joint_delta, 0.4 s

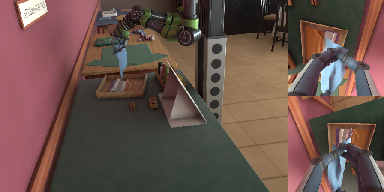R joints -9 -22 130 -16 -52 -164, 443 -204 301, 30 -6 -95, -95 7 -31, 0, tips 0 9 139, 12 15 144, -12 14 144. L joints -41 -7 117 -33 -63 -140, 463 -10 297, 30 -5 -95, 95 -6 30, 0, tips 0 8 142, 12 4 145, -12 -2 143. Torso joints 840. Base. Camera 451 1632 743, -7 -90 -42, -99 11 -7

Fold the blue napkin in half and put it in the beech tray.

R500500500501500500501t500506496i500493497m500493497 L500500500500500500501t500490495i500510495m500505498 B500500500
